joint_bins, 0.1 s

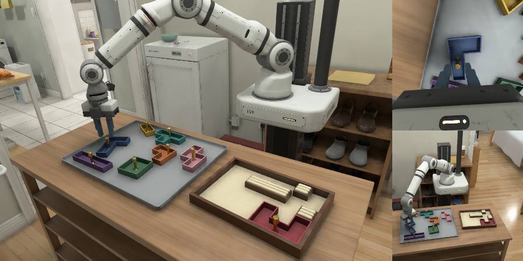R joints 37 53 72 0 55 -62, 594 -400 929, 0 0 -100, -44 90 0, 32. Torso joints 555. Base. Camera 1131 409 1378, -71 -54 -45, -58 81 -6

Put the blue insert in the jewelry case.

129 131 126 130 128 126 73 128 128 128 128
